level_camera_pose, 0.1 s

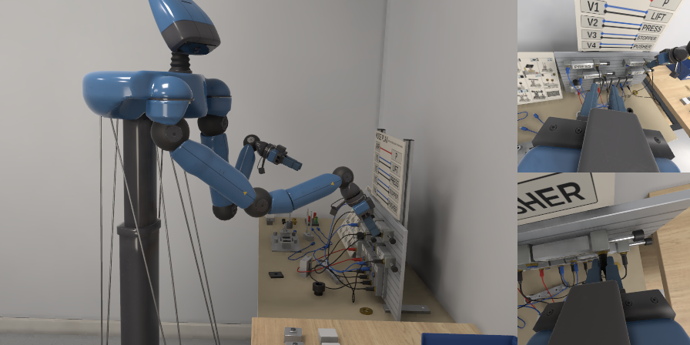R 418 498 1750, 54 84 0, 0 0 -100, 14. L 173 339 2144, 87 37 -32, -34 0 -94, 24. Base. Camera 785, 1 17 99, 100 -3 0
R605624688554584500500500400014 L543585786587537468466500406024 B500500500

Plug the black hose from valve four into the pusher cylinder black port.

R605624688554584500500500400024
